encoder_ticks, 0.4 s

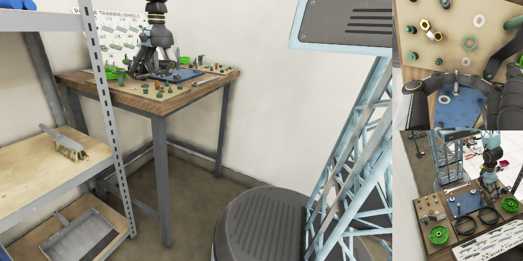R joints 7 40 7 118 -12 22 4, 625 -5 839, 0 0 -100, 99 11 0, 2, tips 0 -15 158, 30 112 167, 0 10 160, -30 114 166. Torso joints 530. Base. Camera 146 586 1012, 40 -78 -49, -88 -48 3
2123,2502,2130,3394,1911,2304,2089,2,0,-15,158,30,112,167,0,10,160,-30,114,166,530,0,0,2048

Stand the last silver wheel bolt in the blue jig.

2139,2473,2150,3396,1903,2334,2097,0,0,-13,157,30,108,170,0,7,158,-30,114,166,530,0,0,2048
